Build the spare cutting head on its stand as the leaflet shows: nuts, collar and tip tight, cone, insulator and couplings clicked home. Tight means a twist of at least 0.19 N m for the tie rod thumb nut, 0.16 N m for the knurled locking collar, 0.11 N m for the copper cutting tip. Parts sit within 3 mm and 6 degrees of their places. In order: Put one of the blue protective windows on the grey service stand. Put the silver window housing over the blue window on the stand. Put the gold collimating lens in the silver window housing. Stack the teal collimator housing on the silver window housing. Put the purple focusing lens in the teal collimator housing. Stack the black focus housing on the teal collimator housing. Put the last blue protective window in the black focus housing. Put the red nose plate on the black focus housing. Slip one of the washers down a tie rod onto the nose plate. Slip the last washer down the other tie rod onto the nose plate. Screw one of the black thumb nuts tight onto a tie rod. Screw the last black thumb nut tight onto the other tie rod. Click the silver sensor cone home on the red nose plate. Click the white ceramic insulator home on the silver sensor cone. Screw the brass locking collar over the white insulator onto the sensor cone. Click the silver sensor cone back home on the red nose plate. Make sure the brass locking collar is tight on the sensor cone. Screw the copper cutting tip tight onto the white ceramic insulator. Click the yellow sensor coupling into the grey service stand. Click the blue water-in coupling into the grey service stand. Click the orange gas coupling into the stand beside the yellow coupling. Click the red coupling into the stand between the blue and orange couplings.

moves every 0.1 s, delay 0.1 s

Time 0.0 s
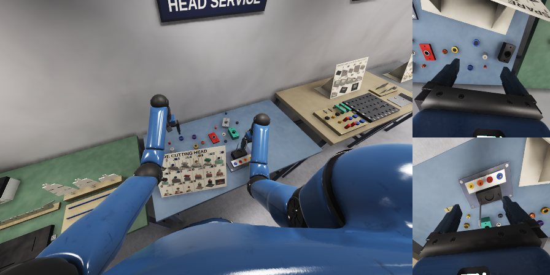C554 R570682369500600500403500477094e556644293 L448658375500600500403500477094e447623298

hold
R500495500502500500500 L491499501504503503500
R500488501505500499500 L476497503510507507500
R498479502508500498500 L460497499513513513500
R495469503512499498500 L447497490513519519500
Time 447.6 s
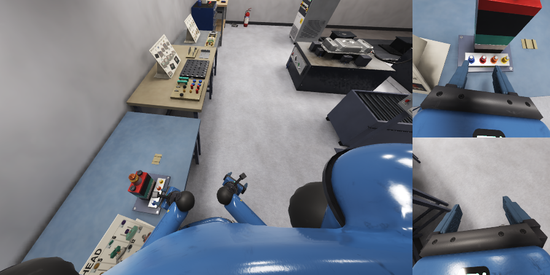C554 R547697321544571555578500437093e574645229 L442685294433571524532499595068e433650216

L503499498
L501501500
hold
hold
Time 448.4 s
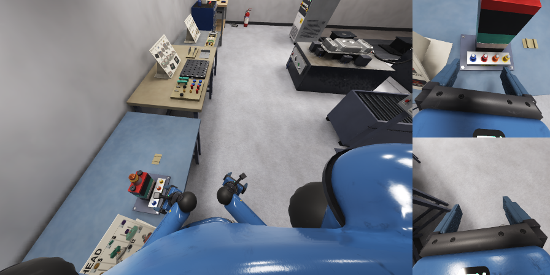C554 R547697321544571555578500437093e574644229 L443685293433571522531500595094e434650217

hold
hold
hold
hold
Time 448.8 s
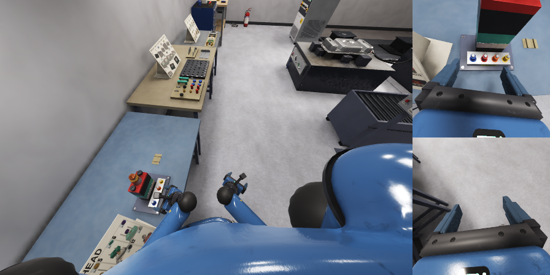C554 R547697321544571555578500437093e574644229 L443685293433571522531500595094e434650217

done
